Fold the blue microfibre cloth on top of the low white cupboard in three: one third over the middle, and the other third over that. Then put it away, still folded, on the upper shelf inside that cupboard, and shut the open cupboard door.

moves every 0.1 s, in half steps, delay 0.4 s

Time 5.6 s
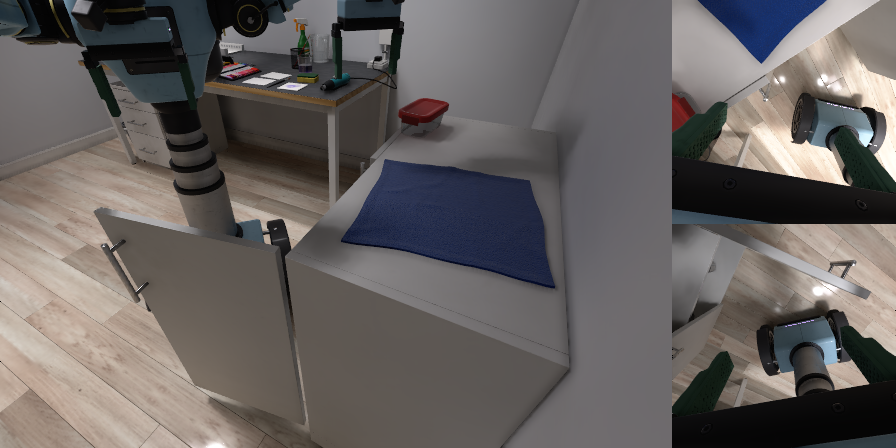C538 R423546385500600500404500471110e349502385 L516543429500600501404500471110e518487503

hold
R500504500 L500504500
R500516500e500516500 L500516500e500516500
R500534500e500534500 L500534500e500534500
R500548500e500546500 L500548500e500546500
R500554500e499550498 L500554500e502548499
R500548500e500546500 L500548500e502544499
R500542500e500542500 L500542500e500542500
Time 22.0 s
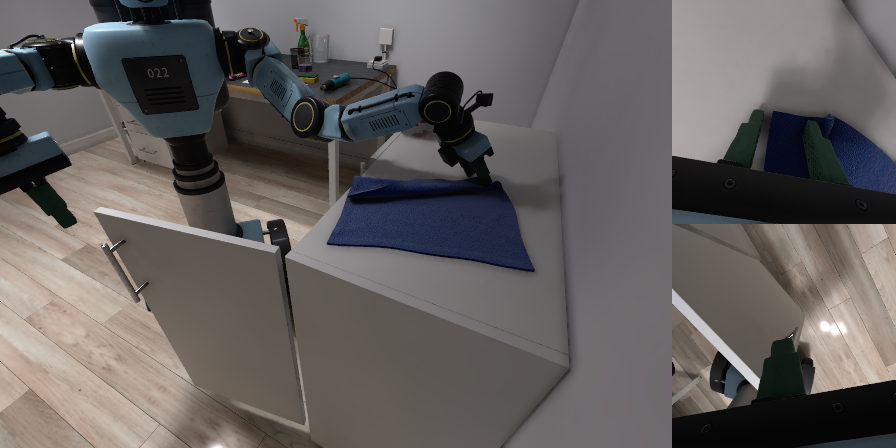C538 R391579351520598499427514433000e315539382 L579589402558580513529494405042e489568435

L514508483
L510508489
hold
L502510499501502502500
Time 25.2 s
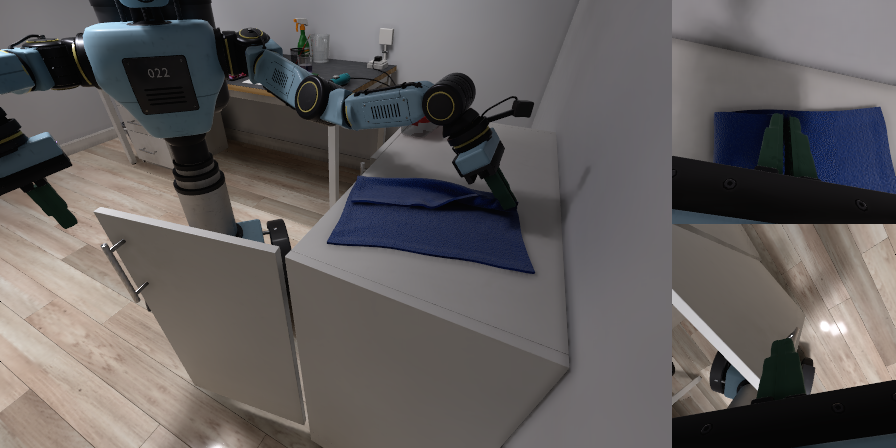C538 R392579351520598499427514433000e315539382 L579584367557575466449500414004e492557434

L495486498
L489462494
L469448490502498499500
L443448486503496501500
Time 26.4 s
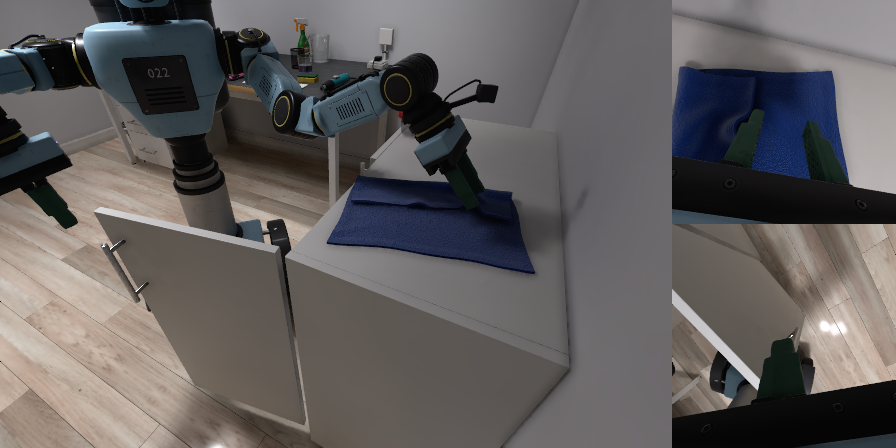C538 R392579351520598499427514433000e315539382 L556576360556576468451500413041e478563427

L399504486506492504500
L399504486503492503500
L401504486503492503500
L401502486503492503500
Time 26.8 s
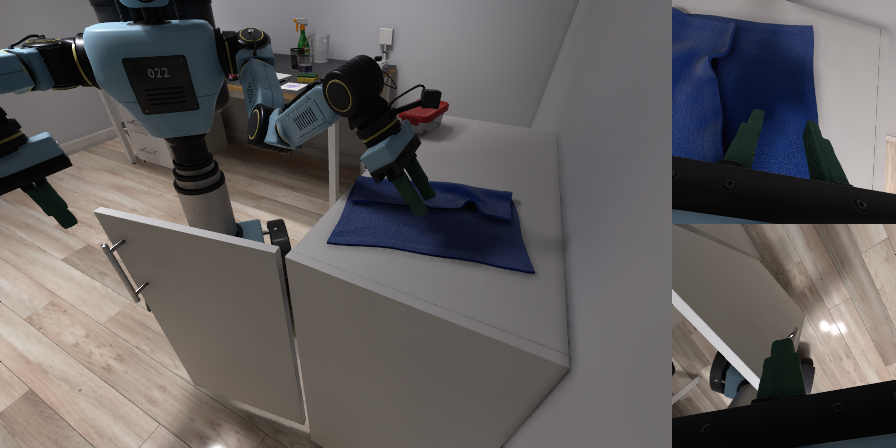C538 R392579351520598499427514433000e315539382 L535577357557578473456502410041e463569423

L415504488503492503500
L434504490503494503500e478500499
L460502494e496502500
hold
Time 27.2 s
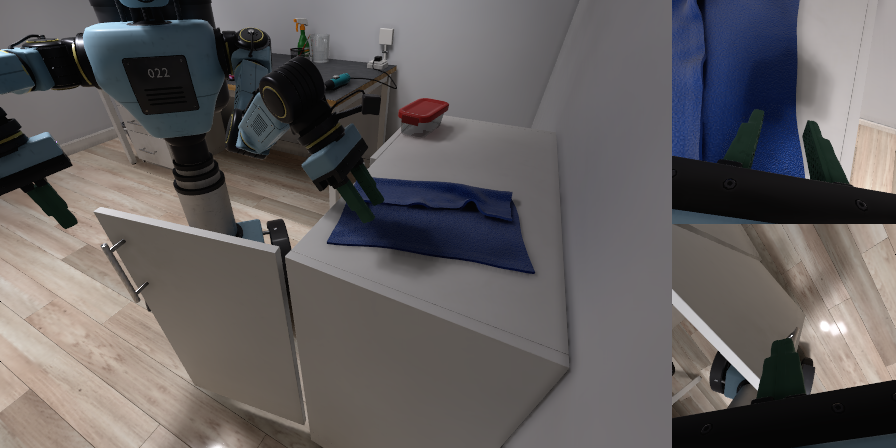C538 R392579351520598499427514433000e315539382 L513577354557580479461503408041e450570421

L498500501
hold
hold
L506514499
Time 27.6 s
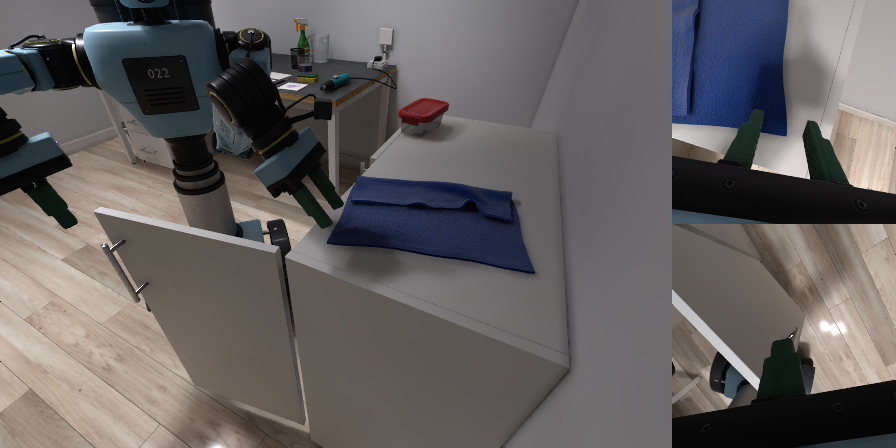C538 R392580351520598499427514433000e315539382 L498578352556581483465505406041e444571421

L513532501
L518544501502500499500
L518546501
L515540500
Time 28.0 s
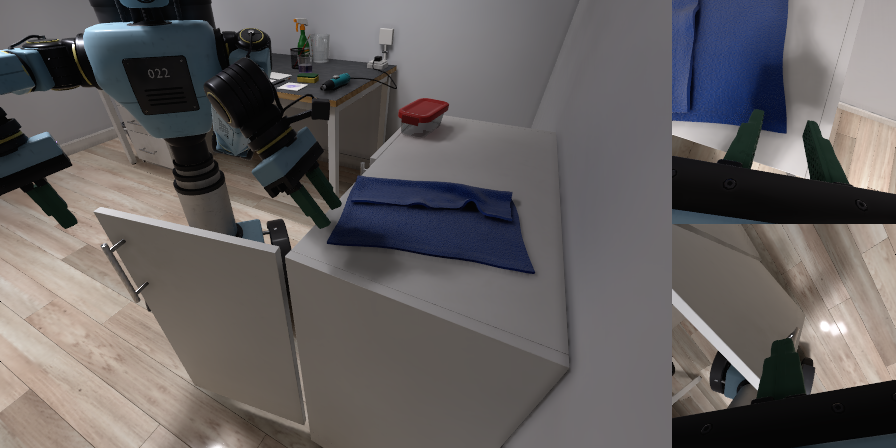C538 R392579351520598499427514433000e315539382 L498578352556581483465505406041e444571421

L513532501500498500500
L509522500
L503514501
L500514500
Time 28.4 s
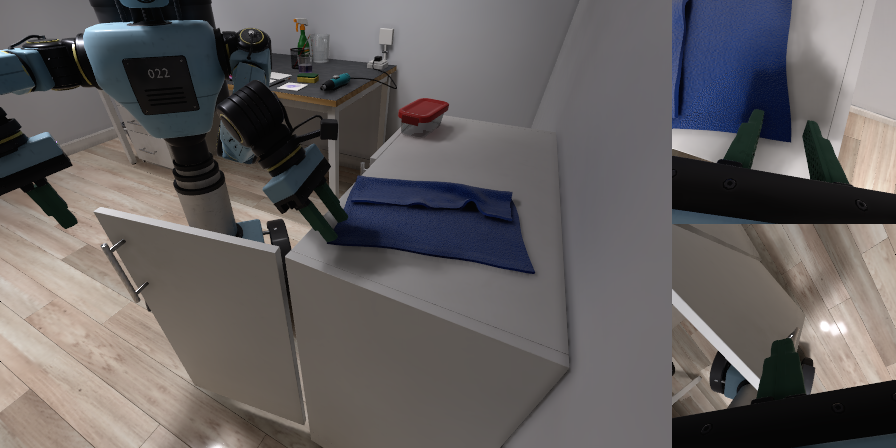C538 R392579351520598499427514433000e315539382 L501586352556581484465506407041e445574423

L500512500501500502480
L502512505
L506510513501502502490
L506510517501502502490
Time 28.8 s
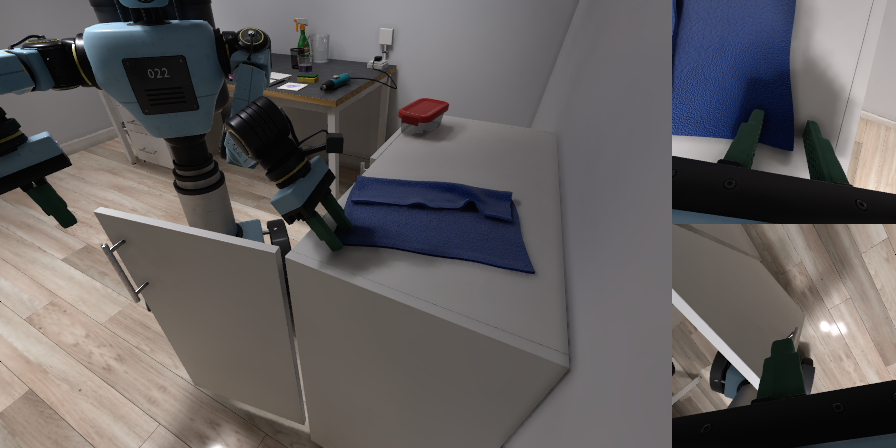C538 R392579351520598499427514433000e315539382 L503590352557581484466505406041e446576423

L507510521501500502490
L506510517501500502490
L501510506501500502493
L501510502501500502494
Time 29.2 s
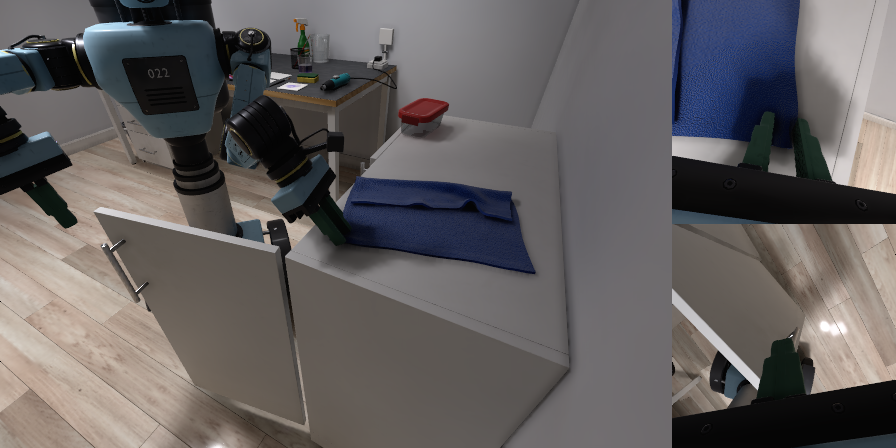C538 R392579351520598499427514433000e315539382 L504589354557580484465505406024e446577424

hold
hold
hold
L501486508500498500490
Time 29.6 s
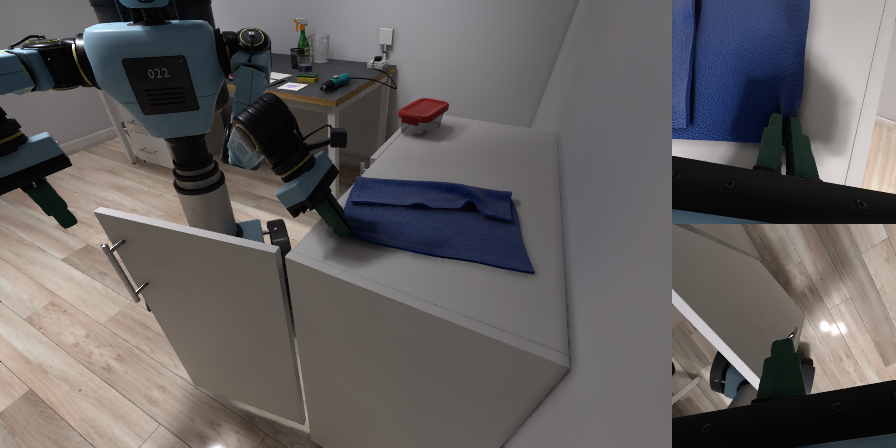C538 R392579351520598499427514433000e315539382 L505589357557580483465505406005e445580425

L503470521499496498500
L505458544497492497500
L506456567496490495500
L510464581495490494500
L511478587495490494500
L511492592496490495500
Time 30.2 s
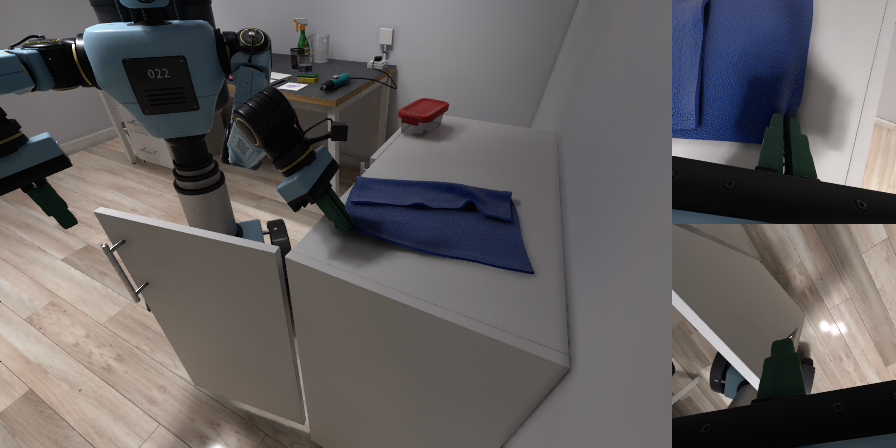C538 R392580350520598500427514433000e315539382 L505586359558580484467505406004e445580425

L512502589498490495500
L510512575498490496500
L507516554499492498500
L502512530
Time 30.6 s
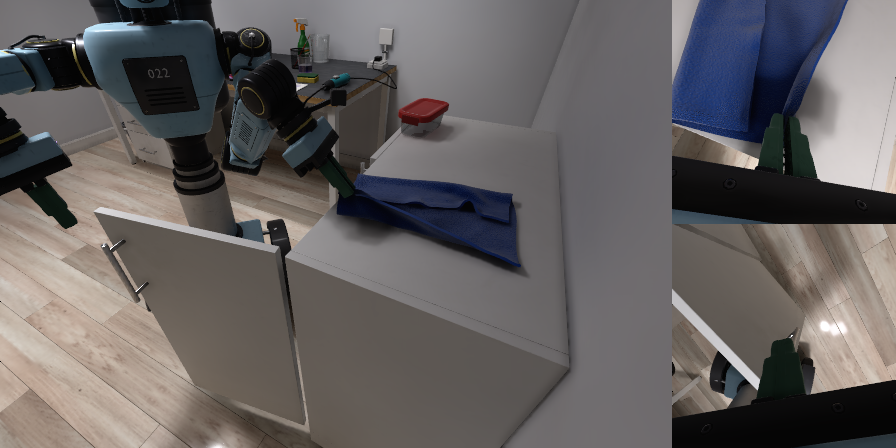C538 R392579351520598499427514433000e315539382 L507579375562577484473502404004e443587429

hold
hold
hold
L508506512499500498500
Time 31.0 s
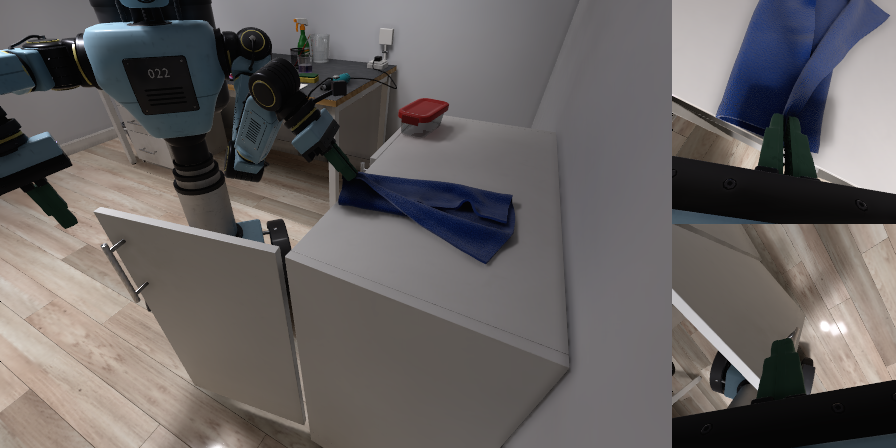C538 R392579351520598500427514433000e315539382 L509581391565575486479500402004e441595435

L515514524
L518518529497500499500
L515514528497500499538
L508508518
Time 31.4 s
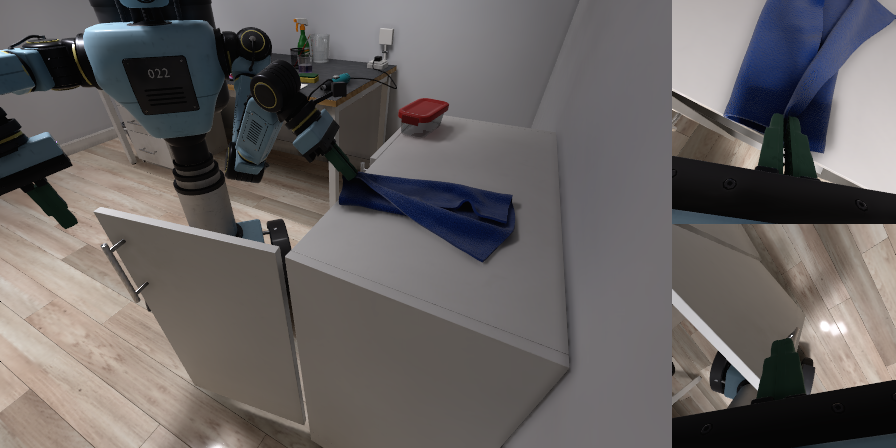C538 R392579351520598499427514433000e315539382 L509581392565575487479501402004e441595436

hold
hold
hold
hold
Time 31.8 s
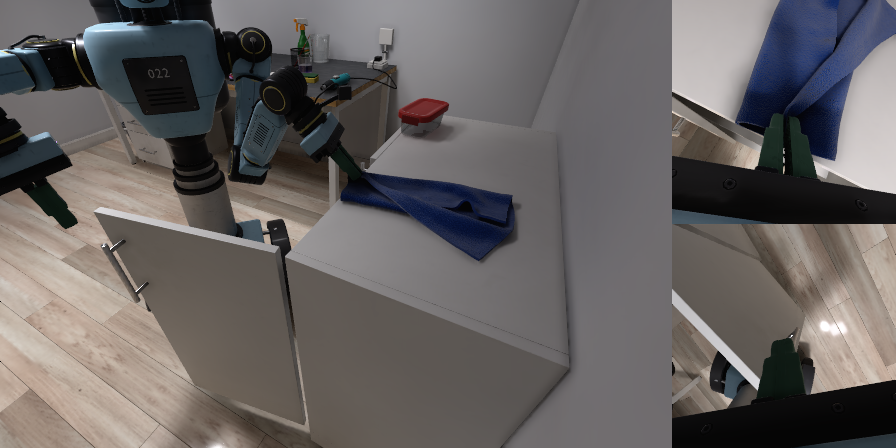C538 R392579351520598499427514433000e315539382 L512584397566574486479500402011e442599440

L500496500
L498478505
L501460508
L516452491502508499500
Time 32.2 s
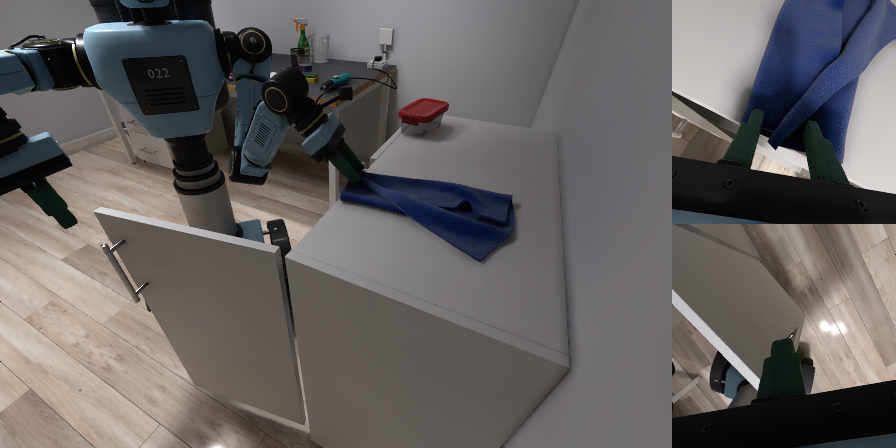C538 R392579351520598499427514433000e315539382 L512585398566574486479500402042e442600440

L535454466501518497500
L551472444501524497500
L558494430501528497500
L560506424501530497500
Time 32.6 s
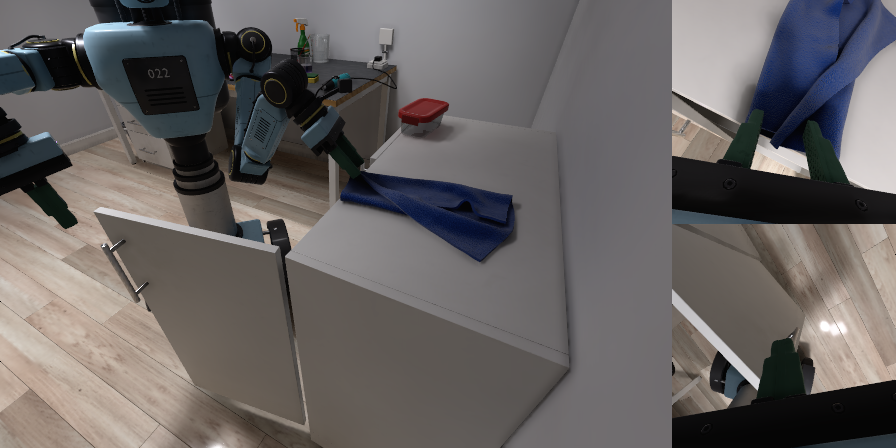C538 R392579351520598499427514433000e315539382 L512580399566574486479499402042e443598438

L561506422498530496500
L561506422498530496500
L561506422498530496500
L561506422498530496500
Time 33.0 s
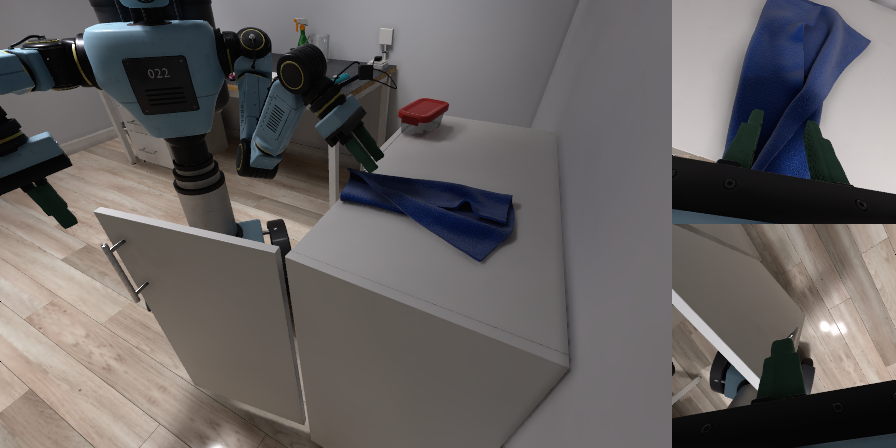C538 R392579351520598499427514433000e315539382 L522574388564573476463501407042e452591433

L562506424500530496500
L560506424500530496500
L558506425498528496500
L548504436498524496500
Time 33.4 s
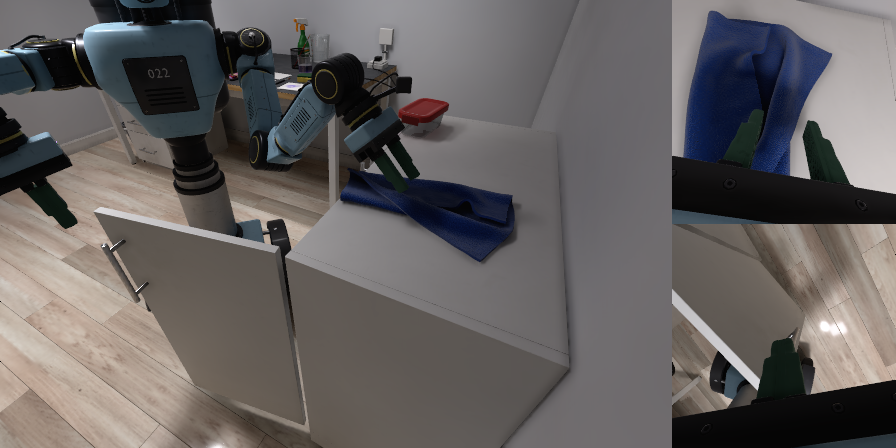C538 R392579351520598499427514433000e315539382 L535576372559572463444503417042e462584430

L536502453499518498500
L520502476499510498500
hold
L499502498
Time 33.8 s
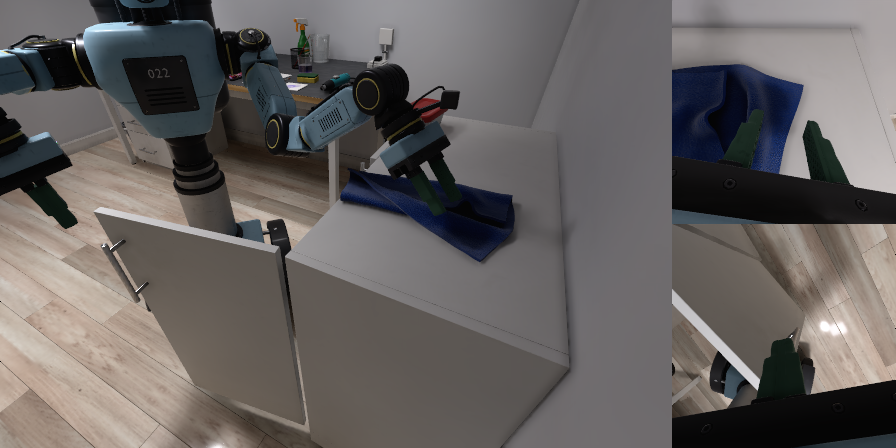C538 R392579351520598499427514433000e315539382 L548577355551571452428505431042e475573429

hold
L499504498
L505518491
L510536484498502501500
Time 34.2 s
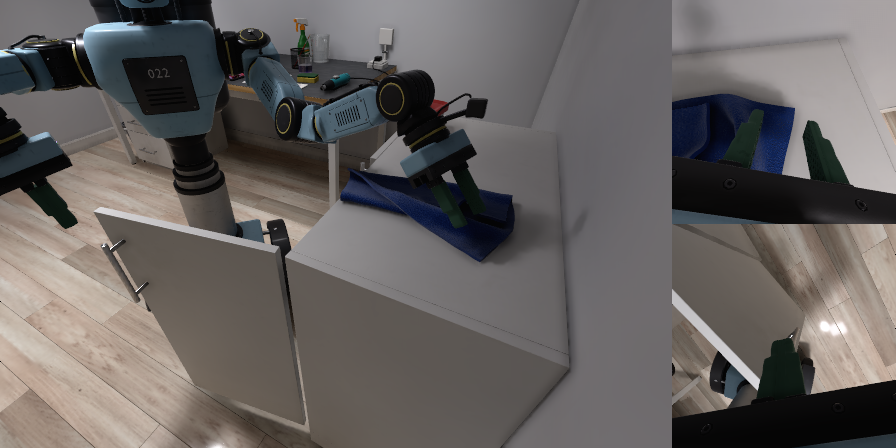C538 R392579351520598499427514433000e315539382 L553577349548571448423506437042e480566429

L514544483
L514544483
L510536484500500500500
L508530488
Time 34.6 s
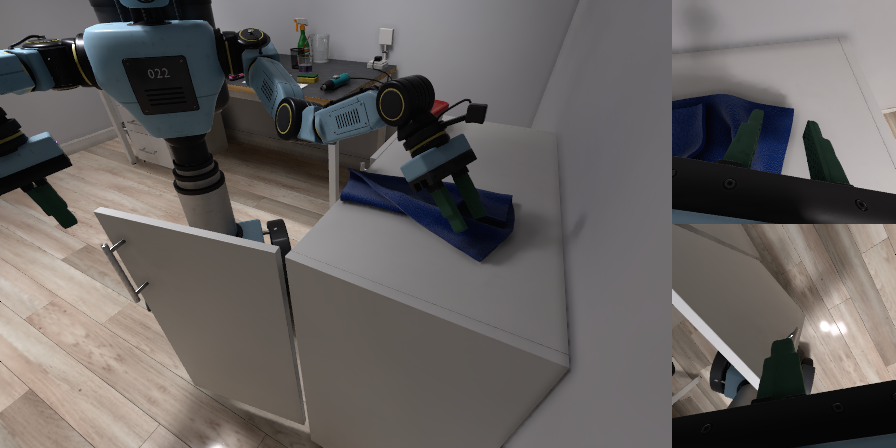C538 R392579351520598499427514433000e315539382 L554580348548570447422506437042e480566429

L504520494
L502512499
hold
L501512502501502502479
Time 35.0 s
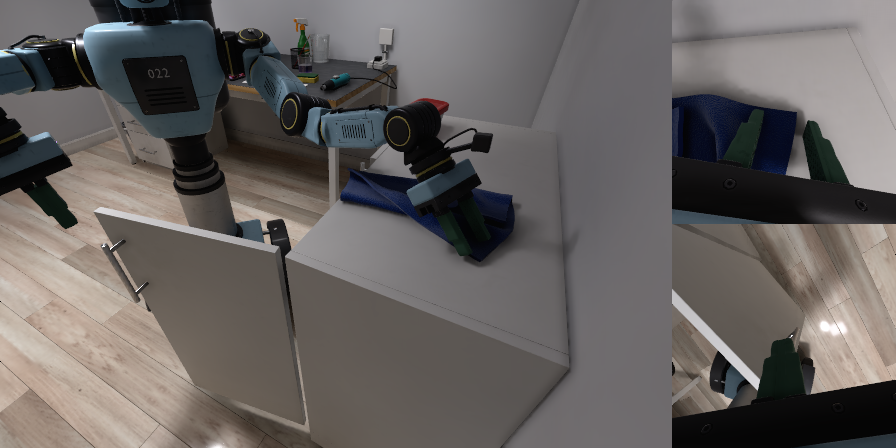C538 R392579351520598499427514433000e315539382 L556589344547570447422505438042e483563430

L505512506
L510512513502500504462
L511512515
L510514513
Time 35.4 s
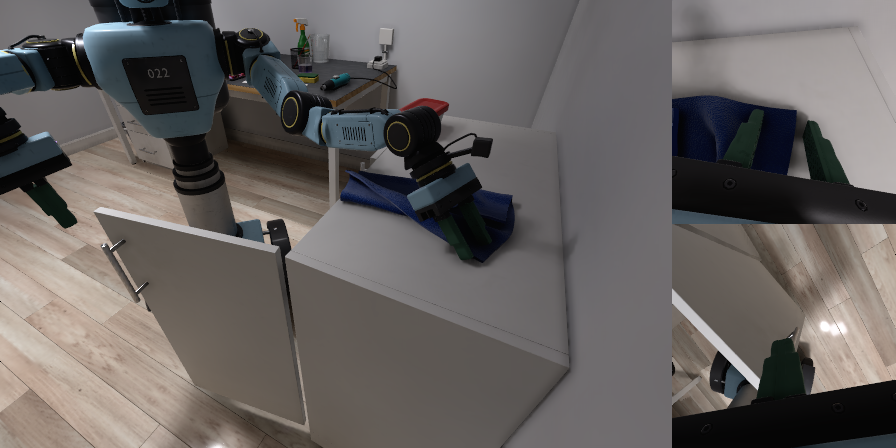C538 R392579351520598499427514433000e315539382 L557589344548570446422505438042e484563430

L508514512
hold
hold
hold
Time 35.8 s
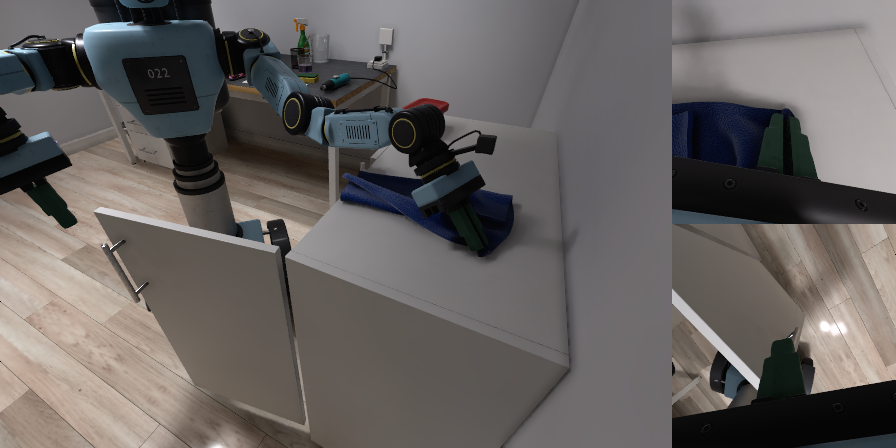C538 R391579351520598499427514433000e315539382 L559589346547570446422505438004e485563431

L502488510503492503500
L504472523502482505500
L512458536500472504500
L523458551502466504500
L537466562502462505500
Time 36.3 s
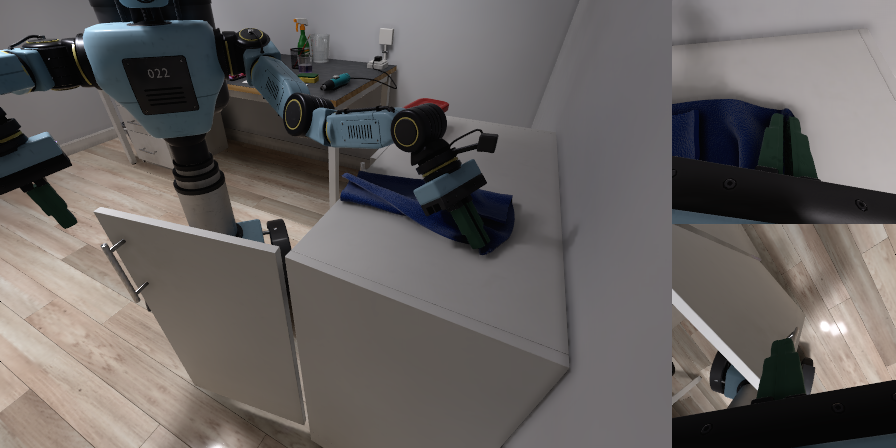C538 R392579351520598499427514433000e315539382 L560589347547570446422505438004e485564431

L548478568501460506500
L559494568501462506500
L566502564501464506500
L564512548500470504500
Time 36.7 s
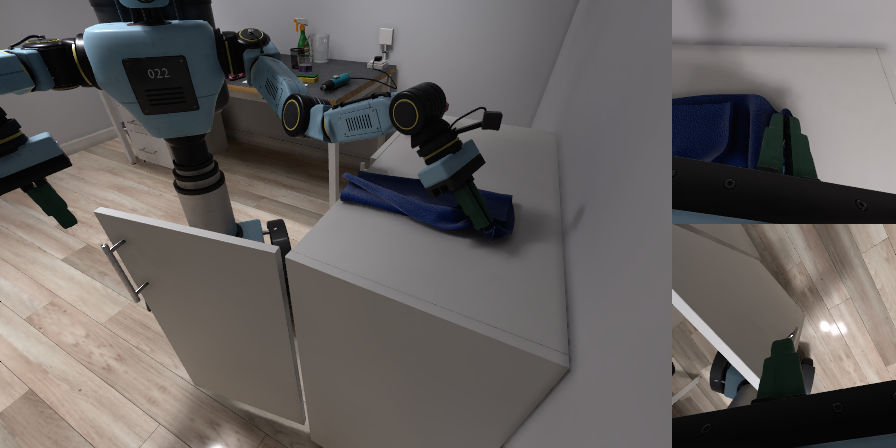C538 R392579351520598499427514433000e315539382 L562582354554572456434503425004e484564430

L553516531501480502500
L531512515500490500500
L511504506500496500500
hold
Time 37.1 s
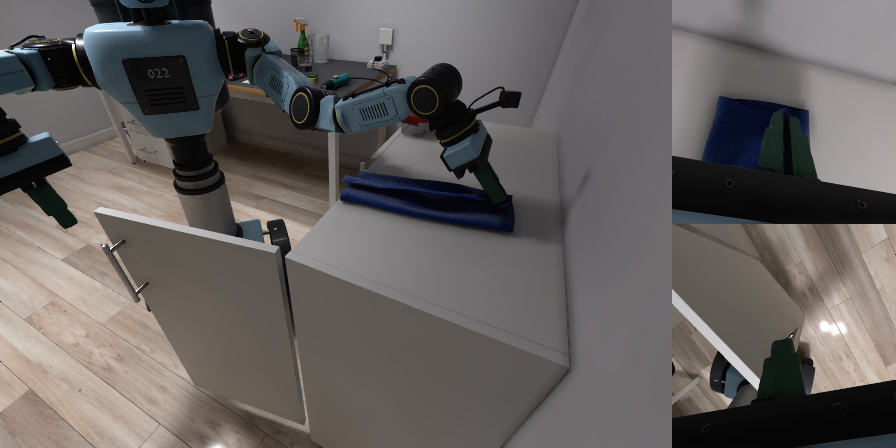C538 R392579351520598499427514433000e315539382 L575579368560575472457501410004e490560433

hold
hold
L500500500
L502502504
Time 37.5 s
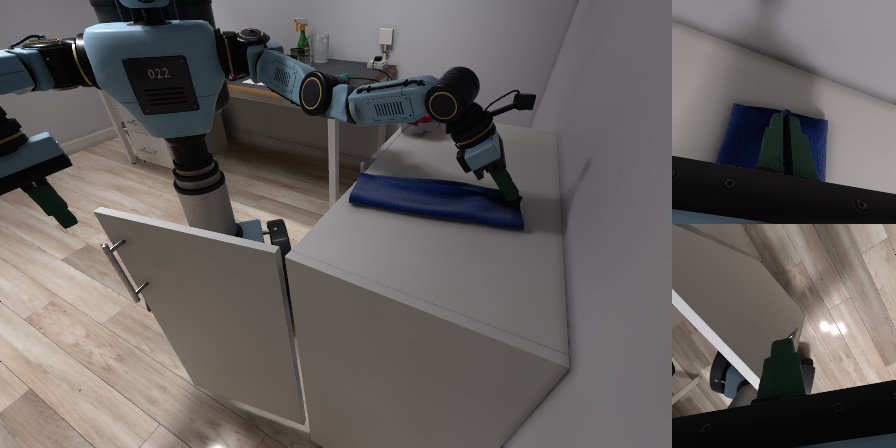C538 R392579351520598499427514433000e315539382 L582582372562575478466501406004e495554435

L515510519497498499500
L526520534497498499538
L521516528
L507506510
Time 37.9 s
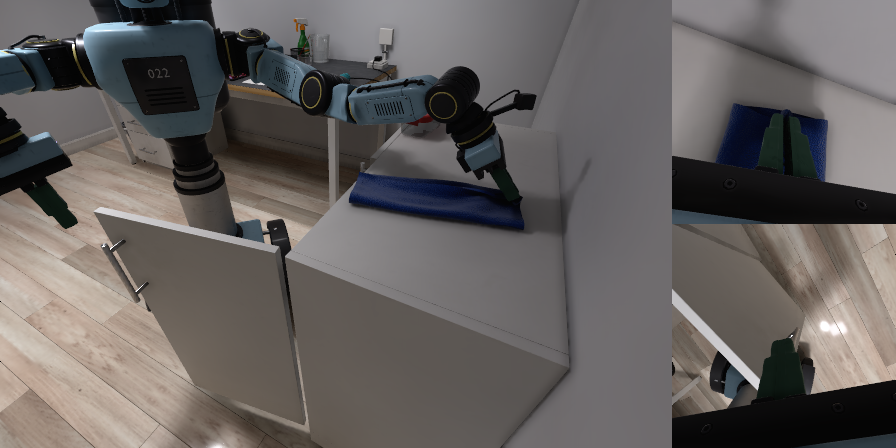C538 R392579351520598499427514433000e315539382 L582582372562575478465501406004e495553435

L500500500
L500496500
L501480506
L493462510500500500506
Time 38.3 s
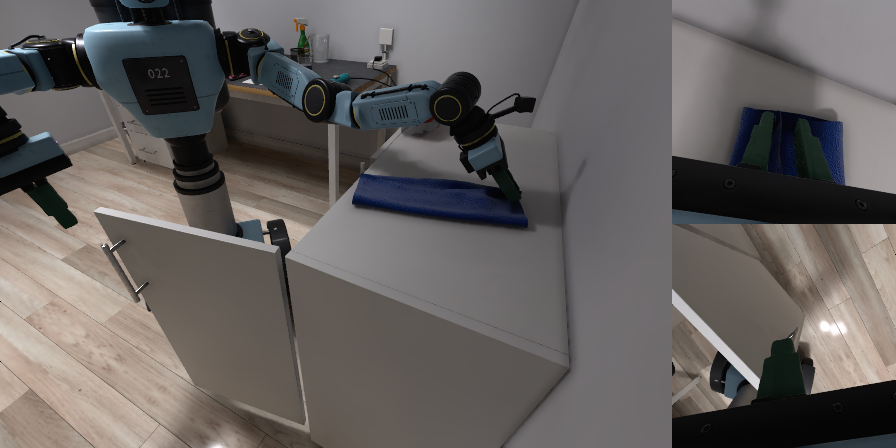C538 R392579351520598499427514433000e315539382 L586585377563575477466500406029e496558437

L476446511501500506500
L455442507504498514511
L434454499506494519500
L419472491509492525507
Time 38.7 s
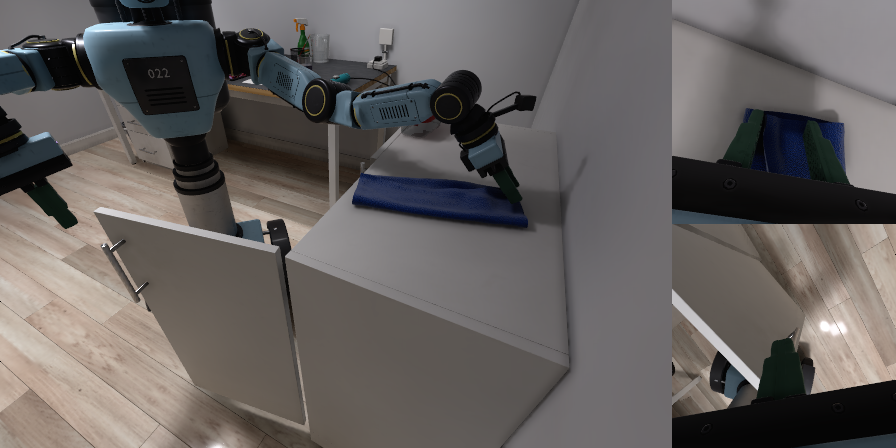C538 R392579351520598499427514433000e315539382 L586583378563575478466500406042e496558437

L424484488508492523500
L442488493507494516500
L468494497505498511500
hold
